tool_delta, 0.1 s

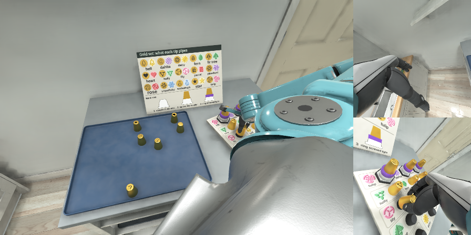R 281 517 441, 0 100 0, 63 0 77, 23, tips 15 25 124, 21 62 125, 4 62 126. L -506 -22 29, 0 100 0, 79 0 -62, 96, tips 15 12 123, 21 -106 124, 4 -106 125. Base. Head -52 46. Camera 1405, 0 72 69, 100 0 0

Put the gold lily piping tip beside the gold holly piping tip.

R500501510500500500485t501510498i500496499m500495498 L500500500 B500500500
